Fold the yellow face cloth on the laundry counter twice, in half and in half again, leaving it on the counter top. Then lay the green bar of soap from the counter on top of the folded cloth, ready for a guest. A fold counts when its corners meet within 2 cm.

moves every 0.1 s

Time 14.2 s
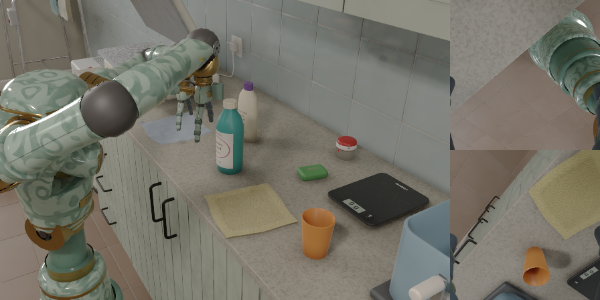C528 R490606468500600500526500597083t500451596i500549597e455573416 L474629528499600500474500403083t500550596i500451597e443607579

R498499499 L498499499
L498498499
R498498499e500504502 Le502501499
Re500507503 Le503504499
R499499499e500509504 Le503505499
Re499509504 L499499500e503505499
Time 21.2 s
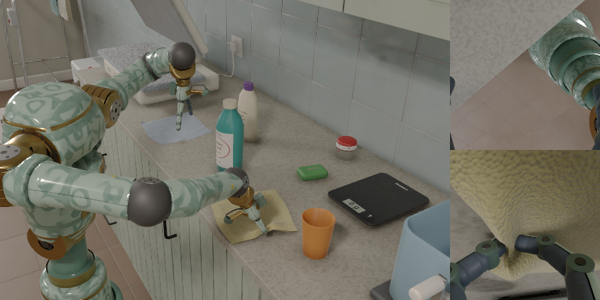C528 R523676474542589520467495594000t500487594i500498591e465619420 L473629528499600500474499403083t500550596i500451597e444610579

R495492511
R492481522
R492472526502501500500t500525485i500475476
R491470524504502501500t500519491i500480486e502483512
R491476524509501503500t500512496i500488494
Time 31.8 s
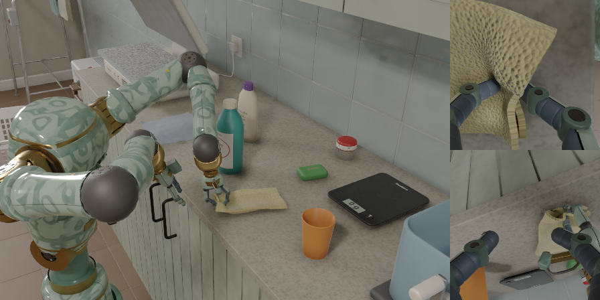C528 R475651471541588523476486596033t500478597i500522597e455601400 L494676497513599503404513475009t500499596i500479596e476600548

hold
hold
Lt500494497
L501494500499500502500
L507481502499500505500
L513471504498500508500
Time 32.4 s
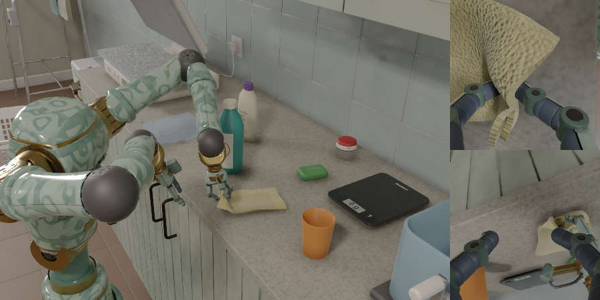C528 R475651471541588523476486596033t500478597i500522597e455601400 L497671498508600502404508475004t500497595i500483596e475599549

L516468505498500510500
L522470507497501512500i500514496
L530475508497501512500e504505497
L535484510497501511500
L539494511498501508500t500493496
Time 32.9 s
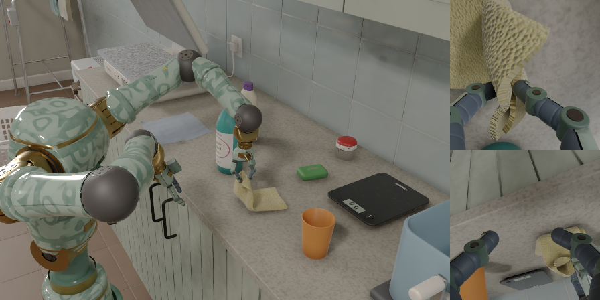C528 R475651471541588523476486596033t500478597i500522597e455601400 L512659502488599497404487476003t500498595i500483596e475599550

L537504510499502502500
L531514508501501495500
L526520507503501491500
L523523506503501489500
L516518505502501491500
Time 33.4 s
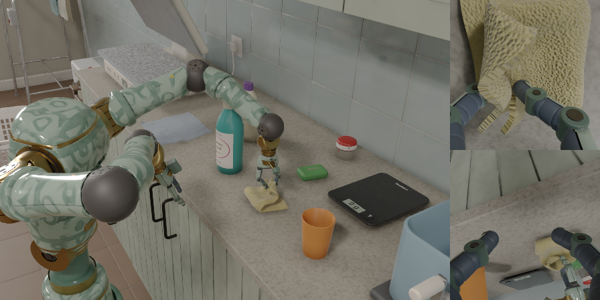C528 R475651471541588523476486596033t500478597i500522597e455601400 L527669507498600499402498478003t500498595i500483596e480604544

L506508502
hold
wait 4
L498500499
hold
hold
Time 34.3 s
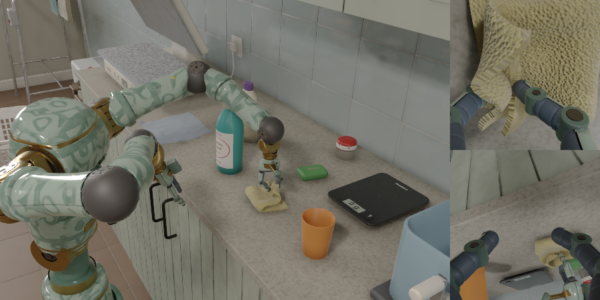C528 R475651471541588523476486596033t500478597i500522597e455601400 L528670507500600500402500478003t500497595i500483596e481605543

hold
L501502500
L503504501
L504503501t500500498i500510497
L505501501t500513501i500502499
L506500501t500522501i500497500
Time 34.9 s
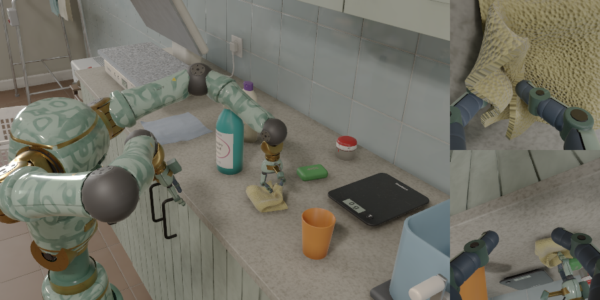C528 R475651471541588523476486596033t500478597i500522597e455601400 L530671507500600500402500478006t500501595i500484596e482606542

L506499501t500521501i500495501
L505499501t500516500
L505499501t500506500
L505499501t500501500i500499500
L506498502
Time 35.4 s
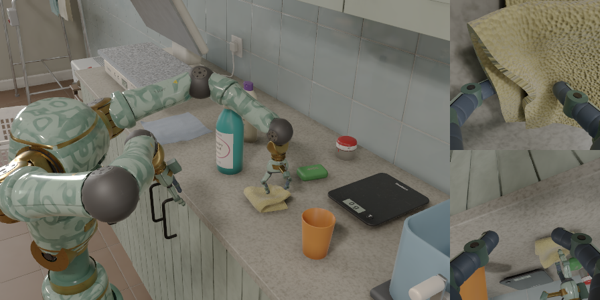C528 R475651471541588523476486596033t500478597i500522597e455601400 L534672508500600500402500478032t500523596i500480597e483607540

L507495502t500498500
L509493502
L510494503
L510495504
L506497503
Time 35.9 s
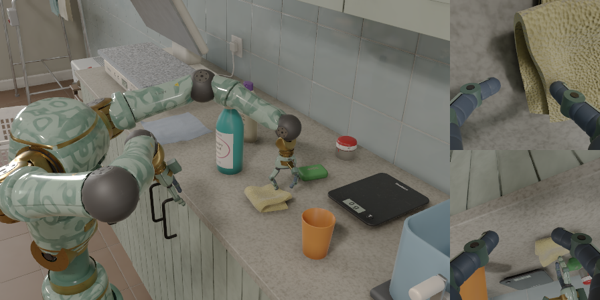C528 R475651471541588523476486596033t500478597i500522597e455601400 L540669510500600500402500478031t500521596i500479597e484609537

hold
hold
hold
L497488499
L498478501500499500500t500506500i500494500
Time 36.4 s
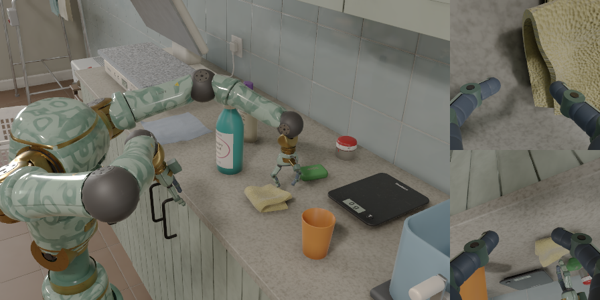C528 R475651471541588523476486596033t500478597i500522597e455601400 L540668510500600500402500478031t500521596i500479597e484608537

L506477512499496499500t500518500i500482500
L516484523497491498500t500520500i500480500
L519492527494482497500
L517498524492474495500
L513501520491470492500
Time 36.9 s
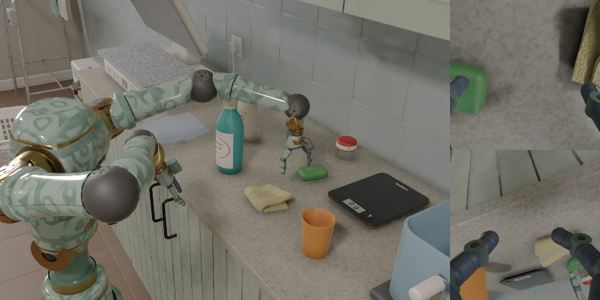C528 R475651471541588523476486596033t500478597i500522597e455601400 L548661520505600493411501455071t500542596i500460597e484609538

L509501516492469490500
L508500513493469490500
L508500512493469490500
L507501511494470490500
L506500511496470489500
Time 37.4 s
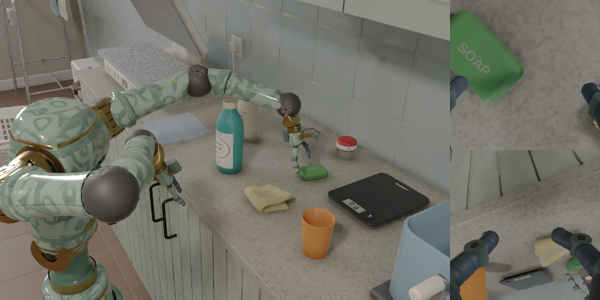C528 R475651471541588523476486596033t500478597i500522597e455601400 L555662529531595490455506411072t500542596i500459597e480608546

L505500509499469488500
L504500507500469488500
L504499505501469487500
L504499505501469487500e503486484
L504499506500469487500
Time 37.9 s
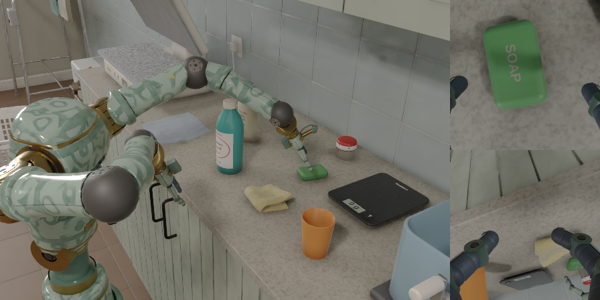C528 R475651471541588523476486596033t500478597i500522597e455601400 L558663533551585514511510401072t500542596i500459597e479602544

L504500506500471488500e508497482
L502500503500481493500e505503490
hold
hold
L498498500
hold
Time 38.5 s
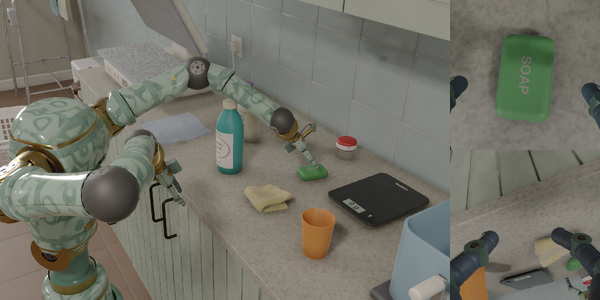C528 R475651471541588523476486596033t500478597i500522597e455601400 L559663535553581526533508406072t500542596i500459597e481601540

Le502499494
L498499499e503496490
Le503496490
hold
hold
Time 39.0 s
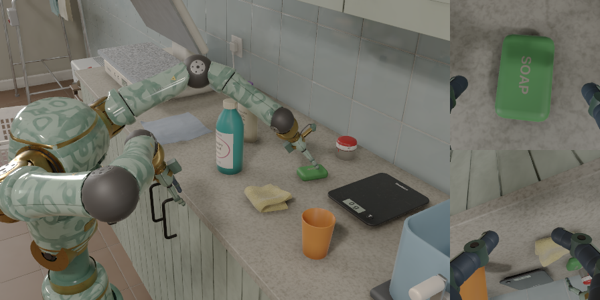C528 R475651471541588523476486596033t500478597i500522597e455601400 L559663535553581526533508406072t500542596i500459597e481599537

L499509501499501499500
L499518502e504517505
L502519502499501499500e505522506
L504515502e506521502
L502508501e504513499
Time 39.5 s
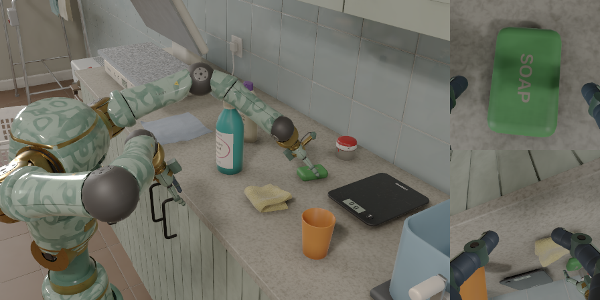C528 R475651471541588523476486596033t500478597i500522597e455601400 L561670536554580524532507406072t500542596i500459597e483605539

L499502500
hold
hold
L493503497500498501500
L489507496500497502500t500494500i500505500
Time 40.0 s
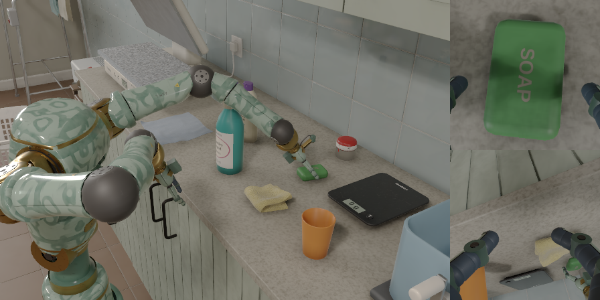C528 R475651471541588523476486596033t500478597i500522597e455601400 L560672536553581525534507406072t500542596i500459597e483606539

L491505496500497501500t500486500i500512500
L495501498
Li500511500
Lt500497500i500505500
Lt500503501i500508500
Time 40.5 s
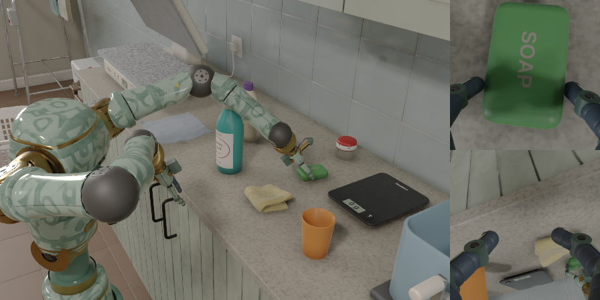C528 R475651471541588523476486596033t500478597i500522597e455601400 L558673535552581526535507407050t500530596i500469597e483606539

Lt500492500i500522496
Lt500480497i500534489
L498497499t500475495i500533488
L497489498t500471492i500535485
L495480496t500469491
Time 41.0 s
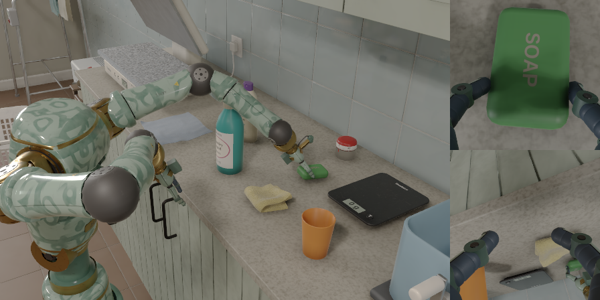C528 R475651471541588523476486596033t500478597i500522597e455601400 L558671535552581526535507407046t500531597i500474597e482605539

L494476495t500472492
L495476495t500474493i500534486
L497485497t500476494i500534487e498498503
L498494499i500533487
Lt500477495i500532488
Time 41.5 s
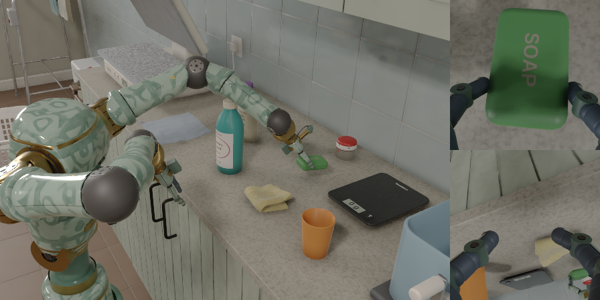C528 R475651471541588523476486596033t500478597i500522597e455601400 L557664533552581526535507407046t500531596i500474597e480601542

L498498499i500531489
L497498496500502500500
L491496482500514500500t500478495
L483495466500525500500
L475493458500530500500i500530489
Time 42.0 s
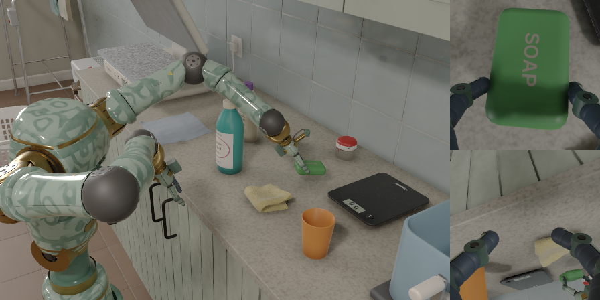C528 R475651471541588523476486596033t500478597i500522597e455601400 L553662524556582513512507401046t500531596i500474597e478598544

L468493459500530500500
L459492467500529500500
L451492477500527500500
L445492488500525500500
L446494496500521500500
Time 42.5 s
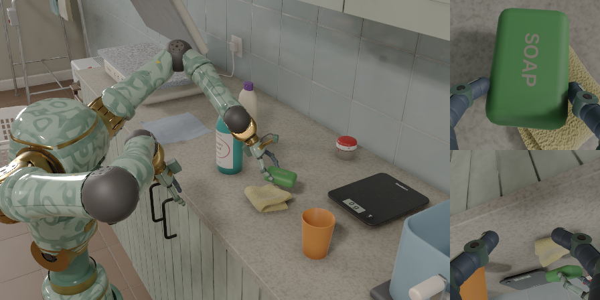C528 R475651471541588523476486596033t500478597i500522597e455601400 L529659511556581484463507407046t500531596i500474597e467594556

L465496498500513500500
L486498499
hold
hold
L500512497
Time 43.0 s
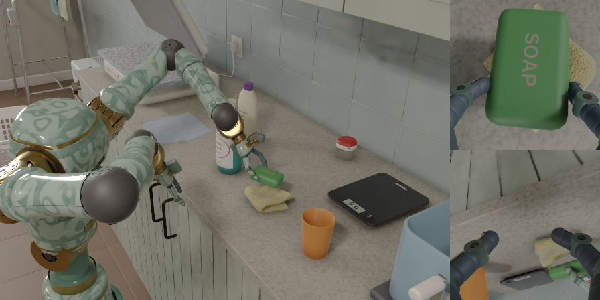C528 R475651471541588523476486596033t500478597i500522597e455601400 L523659510554581480456507410046t500531596i500474597e462595562

L500524494
L501524492
L501517493
L500509495
hold
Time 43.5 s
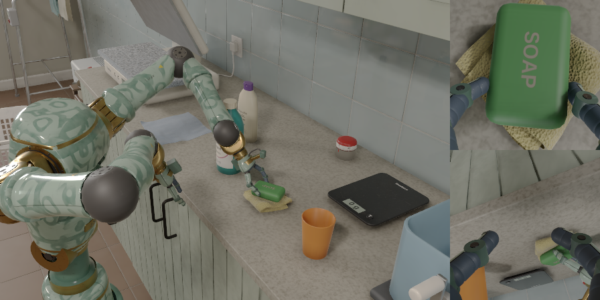C528 R475651471541588523476486596033t500478597i500522597e455601400 L524668508554582480456507410046t500530596i500473597e468599559

hold
Lt500476495i500532489
Lt500481497i500525493
Lt500494500i500509499
Lt500501500i500499500
Lt500503500i500497500
Lt500505500i500496500
Lt500510500i500489500
